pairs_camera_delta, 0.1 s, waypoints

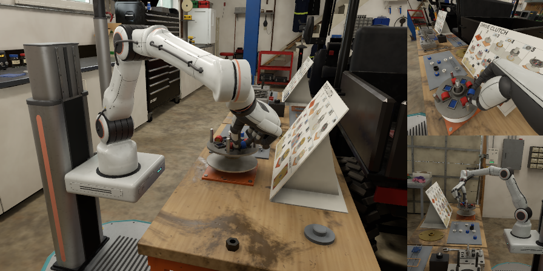R 116 20 867, -20 66 72, 91 -15 39, 6, tips 22 48 177, 23 85 178, 9 64 89, -14 61 79, -31 59 72. Base. Camera 419, 1 -94 -33

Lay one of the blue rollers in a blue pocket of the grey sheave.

position x=+0 y=-3 z=-2 grip=-1 thumb thumb_x=+0 thumb_y=+1 thumb_z=+0 index index_x=+0 index_y=-1 index_z=+0 middle middle_x=+0 middle_y=+0 middle_z=+0 ring ring_x=+0 ring_y=+0 ring_z=+0 little little_x=+1 little_y=+0 little_z=+0 | base forward=+0 left=+0 turn_left=+0.0
